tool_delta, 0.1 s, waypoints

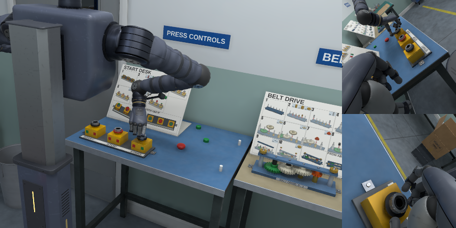R -77 641 1269, 0 100 0, 12 0 -99, 30, tips 15 16 107, 16 78 108, 7 44 74, -10 40 66, -21 39 59. L -525 530 1529, 22 97 -13, -83 26 49, 19, tips 15 -23 125, 15 -70 125, 6 -43 74, -10 -41 66, -22 -39 59. Camera 700, 3 38 93, 100 -8 0

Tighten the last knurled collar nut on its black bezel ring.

R501501499500500477501t500500500i500500500m500500500r500500500l501500500 L500499500500500500501t500500500i500501500m500500499r500500499l500500499
